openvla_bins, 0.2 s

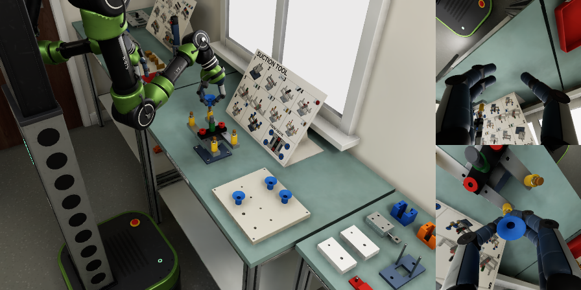R -28 -164 1470, -9 76 65, -96 -24 15, 7, tips 0 -12 144, 12 12 145, -12 13 145. L -297 -268 1571, 25 69 68, 16 -73 67, 42, tips 0 30 145, 12 -29 146, -12 -29 146. Base. Camera 970, -1 -78 -63

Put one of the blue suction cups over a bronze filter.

128 131 131 128 128 128 0 128 128 128 128 129 129 128 129 129 128 128 128 128 128 128 85 128 128 128 128 128 128 128 128 128 128 128 128
